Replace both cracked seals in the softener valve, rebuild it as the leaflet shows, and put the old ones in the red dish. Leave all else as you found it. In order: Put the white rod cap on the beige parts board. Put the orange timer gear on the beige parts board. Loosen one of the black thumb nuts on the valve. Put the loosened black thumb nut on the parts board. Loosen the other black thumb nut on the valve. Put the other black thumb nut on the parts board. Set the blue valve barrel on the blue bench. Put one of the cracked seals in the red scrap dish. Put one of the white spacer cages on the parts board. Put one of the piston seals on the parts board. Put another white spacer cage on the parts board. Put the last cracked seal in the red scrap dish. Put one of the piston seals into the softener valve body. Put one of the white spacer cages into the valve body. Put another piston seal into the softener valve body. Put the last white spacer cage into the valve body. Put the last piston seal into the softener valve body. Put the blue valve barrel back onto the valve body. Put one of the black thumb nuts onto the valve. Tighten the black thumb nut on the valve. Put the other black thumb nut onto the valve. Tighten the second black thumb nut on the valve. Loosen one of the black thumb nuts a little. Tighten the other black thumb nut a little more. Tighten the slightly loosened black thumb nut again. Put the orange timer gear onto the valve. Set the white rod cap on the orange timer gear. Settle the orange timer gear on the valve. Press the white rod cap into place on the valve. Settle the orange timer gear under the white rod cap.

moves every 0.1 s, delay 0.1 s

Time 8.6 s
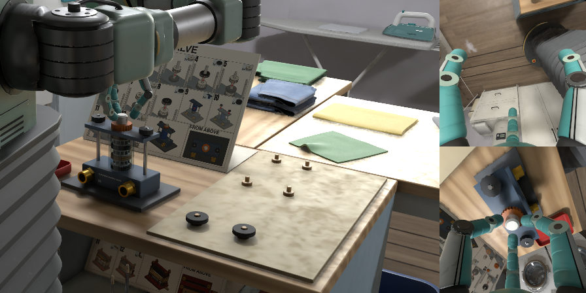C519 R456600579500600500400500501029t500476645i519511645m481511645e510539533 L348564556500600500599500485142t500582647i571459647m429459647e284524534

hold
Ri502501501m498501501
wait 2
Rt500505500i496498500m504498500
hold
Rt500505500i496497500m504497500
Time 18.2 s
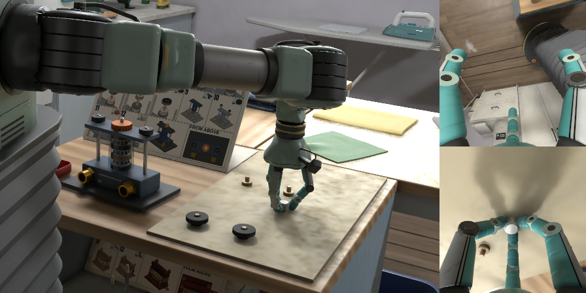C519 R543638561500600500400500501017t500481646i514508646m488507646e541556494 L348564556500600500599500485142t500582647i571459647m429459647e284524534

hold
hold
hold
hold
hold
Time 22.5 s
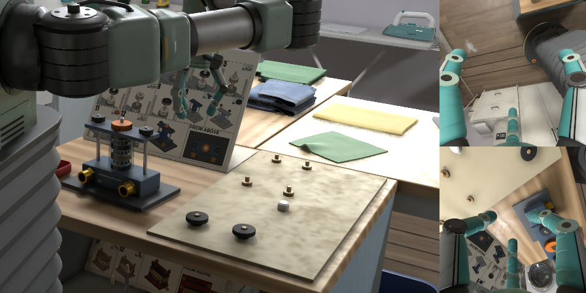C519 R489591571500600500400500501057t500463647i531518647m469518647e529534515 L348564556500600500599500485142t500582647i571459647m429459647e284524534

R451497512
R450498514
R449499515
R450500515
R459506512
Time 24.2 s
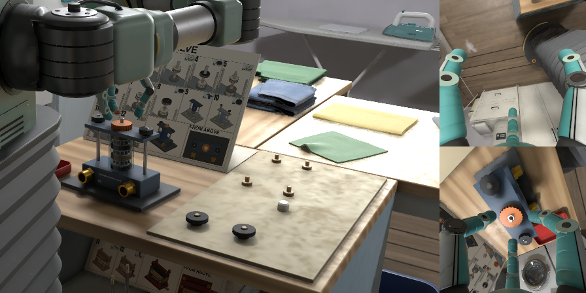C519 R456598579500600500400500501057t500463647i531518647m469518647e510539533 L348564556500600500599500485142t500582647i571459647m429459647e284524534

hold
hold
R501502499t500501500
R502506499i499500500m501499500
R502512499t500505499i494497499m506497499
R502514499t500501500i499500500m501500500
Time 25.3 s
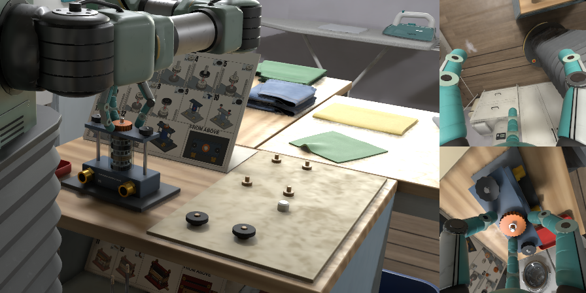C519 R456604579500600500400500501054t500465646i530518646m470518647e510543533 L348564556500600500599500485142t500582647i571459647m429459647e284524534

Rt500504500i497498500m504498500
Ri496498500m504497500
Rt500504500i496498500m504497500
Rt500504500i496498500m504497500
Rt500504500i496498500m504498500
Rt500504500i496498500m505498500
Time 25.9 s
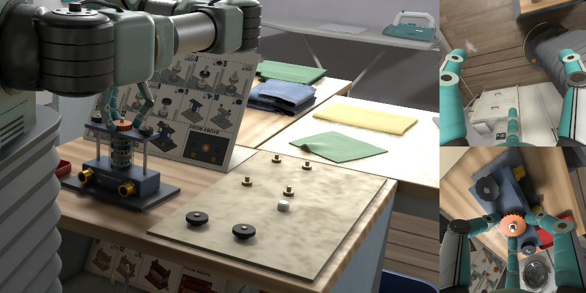C519 R457604579500600500400500501041t500471646i525515647m476514647e510543533 L348564556500600500599500485142t500582647i571459647m429459647e284524534

Rt500499500i501500500m505498500
Rt500502499i497498499m503498499
Rt500508497i490494496m509494496
Rt500513495i484491493m513492493
Rt500514495i483490492m515491492
Ri484490493m514492493
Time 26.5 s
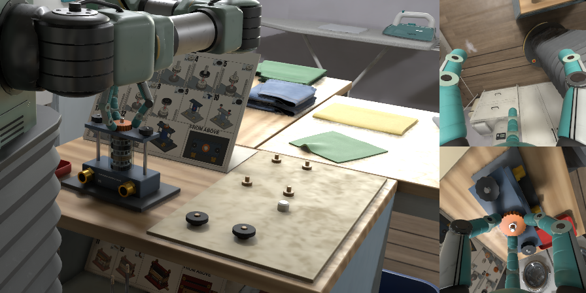C519 R457604579500600500400500501038t500472646i524515646m479512646e510543533 L348564556500600500599500485142t500582647i571459647m429459647e284524534

hold
R500498498
R501496498
R501494499
R501493499i485489494
R500493499
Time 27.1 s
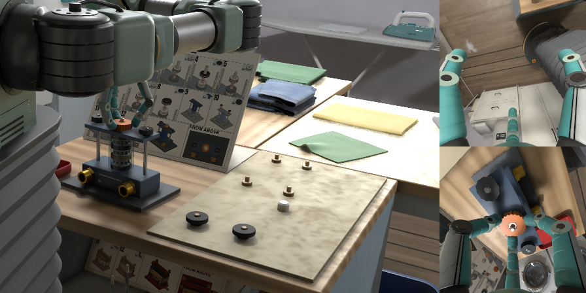C519 R457603579500600500400500501037t500473646i523515646m479512646e510542533 L348564556500600500599500485142t500582647i571459647m429459647e284524534

R500493498
R500492498
R501492498
R501492499i485488493
R501492499
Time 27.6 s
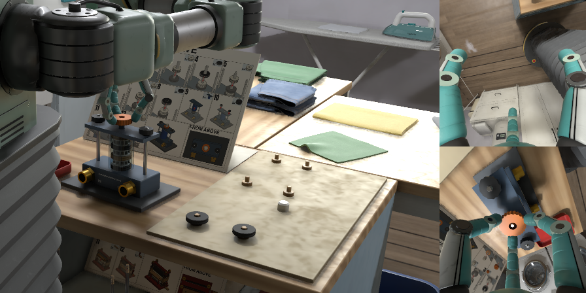C519 R457600579500600500400500501037t500473646i524514646m479512646e510540533 L348564556500600500599500485142t500582647i571459647m429459647e284524534

R501491499
R501491499
R501491498
R501492498
R500492498
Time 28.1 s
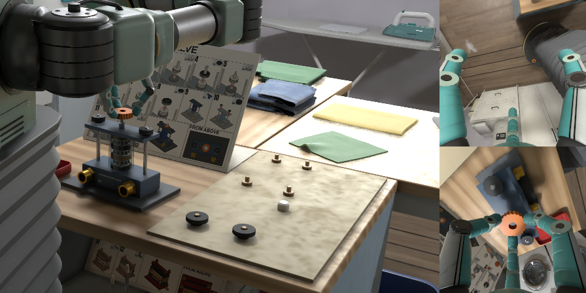C519 R457597579500600500400500501037t500472646i524514646m479512646e510538533 L348564556500600500599500485142t500582647i571459647m429459647e284524534

R500493499
R500494499
hold
hold
Ri485488492m512492494
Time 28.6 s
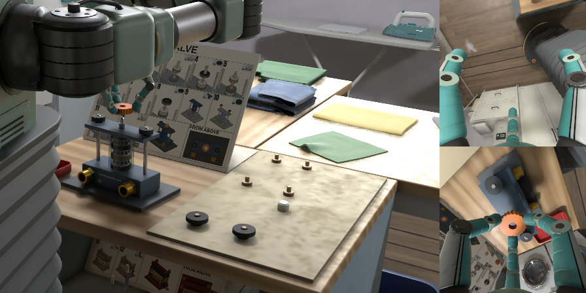C519 R457595579500600500400500501037t500472646i524514646m479512646e510537533 L348564556500600500599500485142t500582647i571459647m429459647e284524534

hold
R502499498
R510498494
R520496489
R532493483
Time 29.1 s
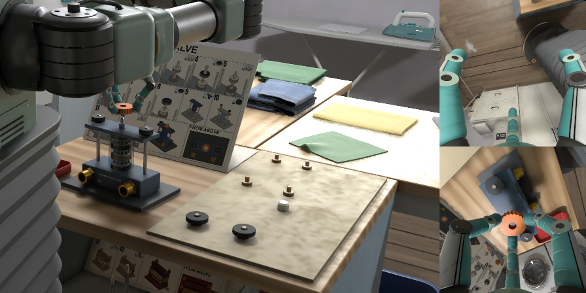C519 R458595578500600500400500501037t500472646i524514646m479512646e513537531 L348564556500600500599500485142t500582647i571459647m429459647e284524534

R540492478
R546492476
R547493476
R547495477
R545498477
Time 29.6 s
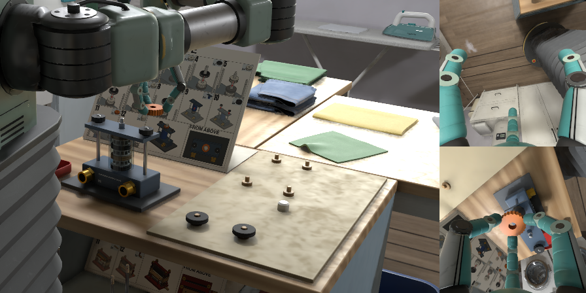C519 R477592570500600500400500501037t500472646i524514646m479512646e527535517 L348564556500600500599500485142t500582647i571459647m429459647e284524534

R544502477
R544506477
R543511478
R543515479
R542519479
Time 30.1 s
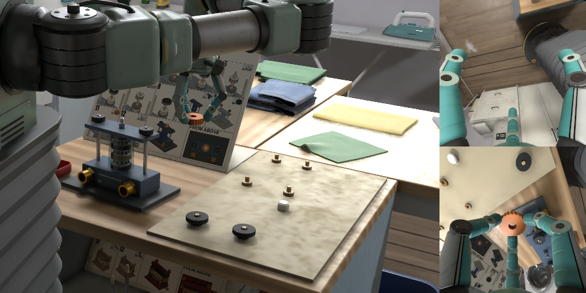C519 R498595562500600500400500501037t500472646i524514646m479512646e538538501 L348564556500600500599500485142t500582647i571459647m429459647e284524534

R541521480
R541521479
R541520480i485488492m511492495
R541519479
R540519480
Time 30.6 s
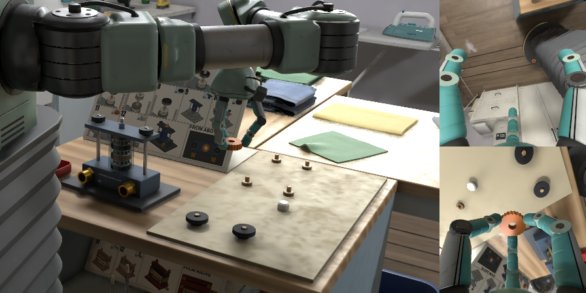C519 R517604554500600500400500501037t500472646i524514646m479511646e545542487 L349564556500600500599500485142t500582647i571459647m429459647e284524534

R539520480
R539521480
R537523480
R534525481
R526530485
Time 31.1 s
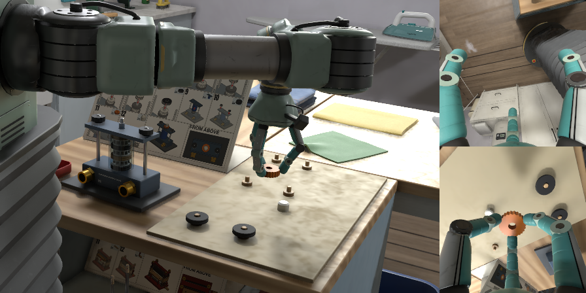C519 R536615546500600500400500501037t500472646i523513646m479511646e548546476 L349564556500600500599500485142t500582647i571459647m429459647e284524534

R518534490
R509537495
R503536498e498510508
R500530499
R499521498
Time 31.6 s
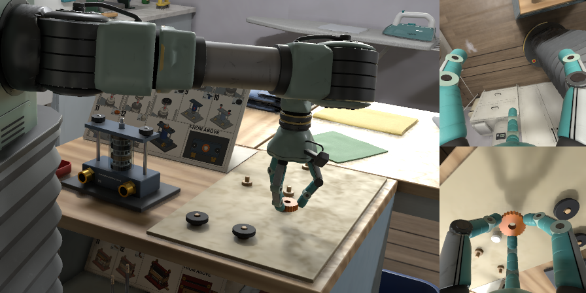C519 R542631543500600500400500501037t500472646i523513646m479511646e547551476 L349564556500600500599500485142t500582647i571459647m429459647e284523534

R499512498
R498504498t501514495i486487492m511493496
hold
hold
hold
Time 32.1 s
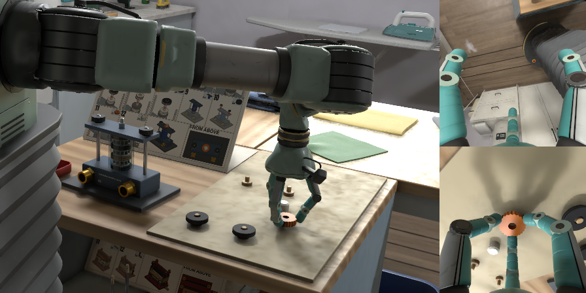C519 R542636543500600500400500501037t500472646i523513646m478511646e547552477 L349564556500600500599500485142t500582647i571459647m429459647e284523534

hold
hold
R499498500
R498497500
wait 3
R499499499
R499500499
R499501499
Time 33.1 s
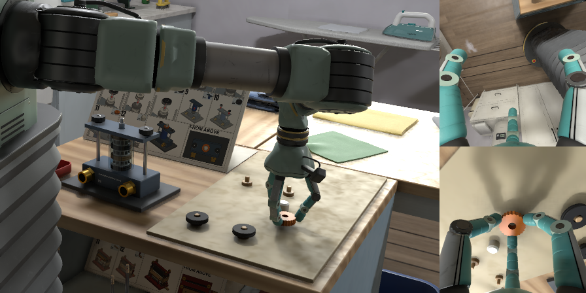C519 R542635543500600500400500501037t500472646i523513646m478511646e547552477 L349564556500600500599500485142t500582647i571459647m429459647e284523534

R500501499
R500501499
R500501499
R499502499
hold
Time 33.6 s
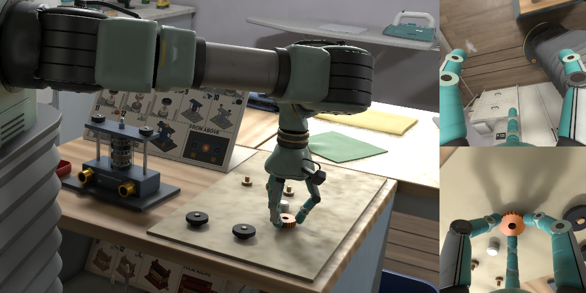C519 R542637543500600500400500501037t500472646i523513646m478511646e547552477 L349564556500600500599500485142t500582647i571459647m429459647e284523534

R499501499
R499501499
R499502499
R499498499t501514495i487487493m510494496
hold
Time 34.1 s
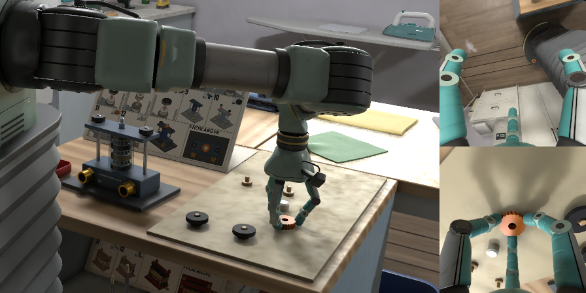C519 R542637543500600500400500501037t500472646i523513646m479511646e547553477 L349564556500600500599500485142t500582647i571459647m429459647e284523534

hold
hold
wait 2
Rt501513495i487489494m508494496
Rt500506498i494495497m504497498
Rt500499500i501500500m499500500
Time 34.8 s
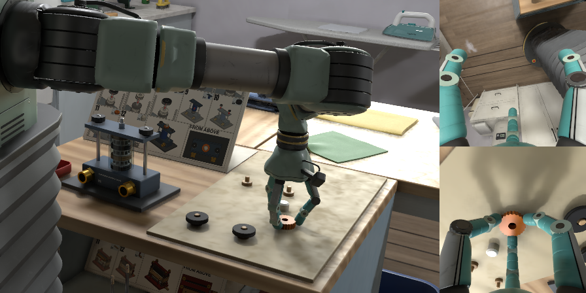C519 R542637543500600500400500501037t500472646i524513646m478512646e547552477 L349564556500600500599500485142t500582647i571459647m429459647e284523534

Rt500498500i502501500m499501500
Rt500497500i502501500m498501500
Rt500497500i503501500m497502500
Rt500495500i504502500m493504500
Rt500497500m494504500
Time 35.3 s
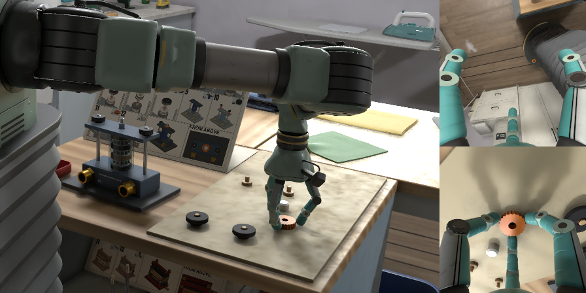C519 R542637543500600500400500501047t500467646i528515646m474514646e547552477 L349564556500600500599500485142t500582647i571459647m429459647e284523534

Ri502502500
hold
Rm499501500
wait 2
R499489499
R499477499
R498464500
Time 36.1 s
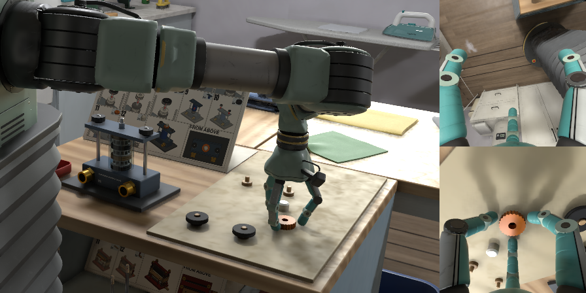C519 R542636543500600500400500501053t500465646i530517646m470517646e547551476 L349564556500600500599500485142t500582647i571459647m429459647e284523534

R494458501t500501500i499500500m501499500
R485458505t500501500i500500501m501500500
R475461509i500499500
R467467513
R463470516i498499500m501499500
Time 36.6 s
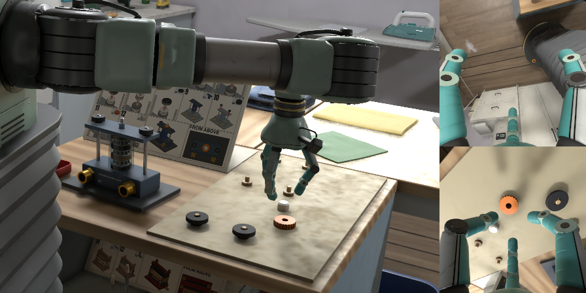C519 R536619545500600500400500501052t500466646i530517647m471517646e547547477 L349564556500600500599500485142t500582647i571459647m429459647e284523534

R461472516i499500500
R459471515
R459471515t500501500
R460470516t500501500i499500500
R461470517t500504499i494497498m505497498e490486532
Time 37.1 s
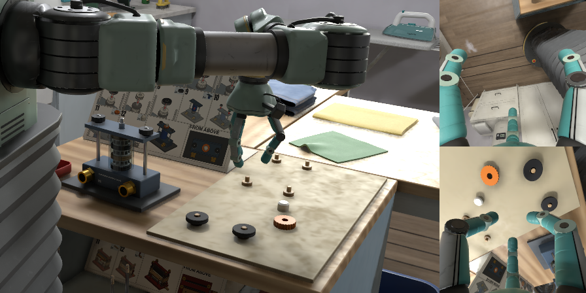C519 R518606552500600500400500501050t500467646i529517647m471516646e545543487 L349564556500600500599500485142t500582647i571459647m429459647e284523534

R460472516t500499500i499500500m500500501
R459475516t500504499i495497499m505497499
R458478517t500500501i502501501m498501501
R458481519
R457486519m498501501
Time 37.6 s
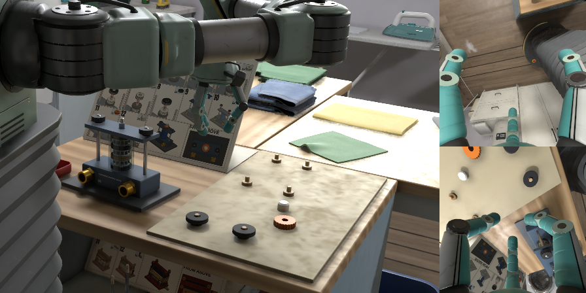C519 R500595559500600500400500501044t500469646i525515646m474515646e538538502 L349564556500600500599500485142t500582647i571459647m429459647e284523534

R455491520
R454496520
R453499521
R455502520t500501500
R463506516
